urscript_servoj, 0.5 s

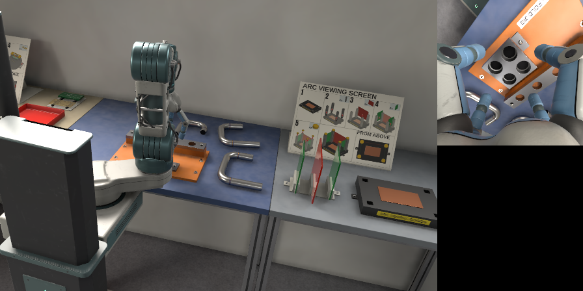R joints 57 -70 -20 134 0 65 10, 367 -86 1016, 1 1 -100, 100 6 1, 105, tips 0 -63 157, 62 0 158, 0 62 158, -62 0 158. Torso joints 593. Base. Camera -795 -527 1695, 85 18 -50, 25 -96 9
servoj([0.9940, -1.2282, -0.3517, 2.3473, -0.0056, 1.1323, 0.1789])
rq_move(88)
set_thumb([0.000, -0.063, 0.157])
set_index([0.062, 0.000, 0.158])
set_middle([0.000, 0.062, 0.158])
set_ring([-0.062, 0.000, 0.158])
set_torso([0.593])
set_base([0.000, 0.000, 0.0000])

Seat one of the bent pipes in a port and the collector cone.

servoj([0.9805, -1.1590, -0.2261, 2.2492, 0.0177, 1.1082, 0.0052])
rq_move(131)
set_thumb([0.000, -0.048, 0.157])
set_index([0.048, 0.000, 0.158])
set_middle([0.000, 0.048, 0.158])
set_ring([-0.049, 0.000, 0.158])
